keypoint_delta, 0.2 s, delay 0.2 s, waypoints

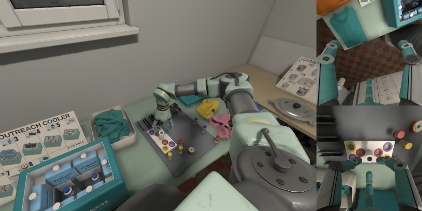R 23 602 497, 0 100 -1, 10 -1 -99, 41, tips 0 -29 147, 25 14 147, -25 14 147. L -604 188 -67, 0 100 0, 79 0 62, 142, tips 0 82 147, 71 -41 147, -71 -41 147. Base. Head -38 41. Camera 730, 0 66 75, 100 0 0

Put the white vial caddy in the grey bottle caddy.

R501510500499500506499500497t500500500i500500500m500501500 L500500499499500501499500501 B500500500 E501500
